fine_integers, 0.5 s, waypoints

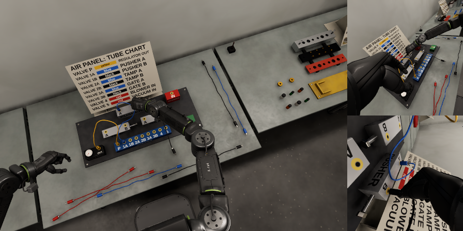R 719 -96 104, 70 -7 -71, 17 98 8, 0, tips 12 35 106, 14 45 106, 5 36 54, -8 34 49, -18 34 45. L 431 219 380, -24 -35 -91, -82 57 0, 14, tips 12 -21 105, 13 -58 105, 5 -37 62, -8 -34 55, -18 -33 50. Base. Camera 186 -123 1220, 33 -11 -94, -34 -94 -1
71852,-9646,10376,2402,23487,66,0,1219,3519,10563,1355,4548,10607,524,3650,5424,-795,3373,4924,-1790,3361,4457,43114,21918,37960,12711,-24337,2836,1395,1230,-2054,10452,1262,-5764,10544,541,-3653,6205,-829,-3381,5548,-1836,-3264,5024,0,0,0

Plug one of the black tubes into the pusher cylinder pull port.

71827,-9865,9191,2400,23559,35,7,1623,6502,9202,1989,1496,8999,522,3823,5256,-892,3542,4693,-1793,3504,4301,43299,21872,37911,12711,-24327,2819,1397,1236,-2031,10457,1243,-5787,10545,537,-3649,6209,-829,-3382,5559,-1821,-3264,5028,0,-6,-1
